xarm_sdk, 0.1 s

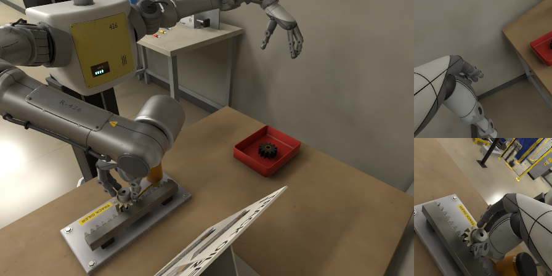R 577 -326 75, 1 2 -100, -96 -27 -1, 32, tips 15 26 134, 26 75 135, 6 75 135, -11 44 71. L 608 364 211, 0 0 -100, -100 0 0, 104, tips 9 10 133, 25 -112 135, 7 -113 135, -11 -113 131. Base. Camera 967 -545 542, -47 64 -61, 80 60 1
right.set_servo_cartesian([577.2, -326.0, 75.4, -179.3, 0.7, -74.4])
right.set_gripper_position(266)
right.move_thumb(14.5, 26.1, 134.4)
right.move_index(25.8, 74.7, 135.1)
right.move_middle(6.3, 74.9, 135.1)
right.move_ring(-10.7, 43.5, 71.2)
left.set_servo_cartesian([607.6, 364.3, 210.9, 179.9, 0.1, -90.0])
left.set_gripper_position(850)
left.move_thumb(8.8, 9.9, 133.1)
left.move_index(24.9, -112.5, 134.8)
left.move_middle(6.5, -112.5, 135.3)
left.move_ring(-11.4, -113.2, 131.3)
base.move(0.0, 0.0, 0.0)

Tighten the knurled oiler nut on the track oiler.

right.set_servo_cartesian([576.8, -326.0, 76.7, -179.9, -0.1, -43.6])
right.set_gripper_position(269)
right.move_thumb(14.2, 26.1, 133.6)
right.move_index(25.4, 74.7, 135.1)
right.move_middle(6.3, 74.7, 135.1)
right.move_ring(-10.7, 43.5, 70.9)
left.set_servo_cartesian([607.2, 364.9, 210.9, 179.9, 0.0, -90.0])
